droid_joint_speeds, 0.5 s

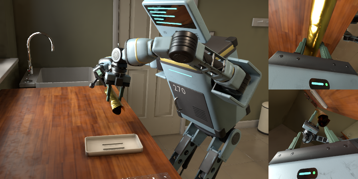R joints 105 84 -90 115 5 44 18, 457 -248 147, 27 96 0, -55 16 -82, 75. L joints 147 -1 -112 85 -65 69 -29, 495 -73 105, 15 -5 -99, -95 28 -16, 45. Torso joints 394. Camera 1014 936 495, -51 -81 -29, -85 52 4

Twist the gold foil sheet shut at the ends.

[0.11, -0.02, -0.14, -0.01, 0.04, 0.00, 0.46, 0.32, -0.05, -0.07, 0.08, -0.32, 0.18, 0.28, -0.23, 0.63, 0.005]
